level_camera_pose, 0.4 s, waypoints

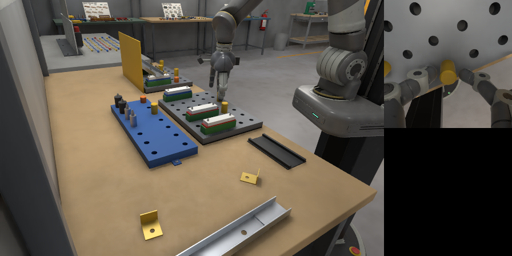R 129 358 958, 1 100 3, -1 -3 100, 32, tips 0 -29 175, 30 101 173, 0 27 177, -30 109 169. Base. Camera 1282, 1 48 87, 100 -3 0
R532589490501600503499497600032t500500500i500500500m500500500r500500500 B500500500

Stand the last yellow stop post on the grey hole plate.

R532587489501600503499497600039t500496500i500522485m500503501r500515488
